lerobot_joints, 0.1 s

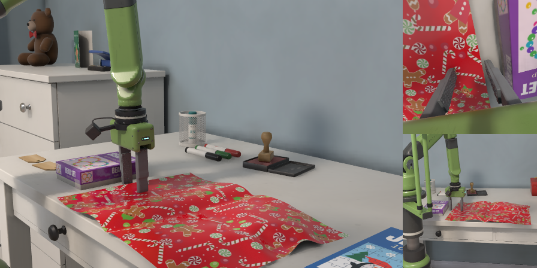R joints -14 53 122 22 4 -51, 328 90 5, 2 3 -100, -66 75 1, 56. Camera 549 -886 306, -8 98 -19, 100 8 0
{"j1.pos": -14.3, "j2.pos": 53.0, "j3.pos": 121.7, "j4.pos": 22.1, "j5.pos": 4.3, "j6.pos": -51.0, "grip.pos": 54}

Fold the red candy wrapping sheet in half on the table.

{"j1.pos": -13.9, "j2.pos": 53.4, "j3.pos": 121.2, "j4.pos": 25.9, "j5.pos": 5.2, "j6.pos": -55.6, "grip.pos": 46}
